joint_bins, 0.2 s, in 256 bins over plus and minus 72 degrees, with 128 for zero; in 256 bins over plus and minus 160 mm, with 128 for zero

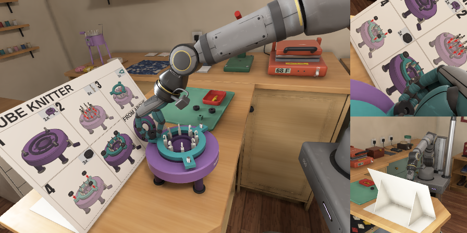R joints -26 25 -29 89 25 34 -19, 598 51 119, 0 0 -100, 99 10 0, 17, tips 12 24 104, 18 52 104, 3 55 105. Torso joints 539. Base. Camera 419 448 425, 23 -82 -52, -97 -20 -11

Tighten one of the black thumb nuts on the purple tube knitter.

125 128 125 128 126 127 134 5 128 128 128 128 128 128 128 128 128 128 128 128 128
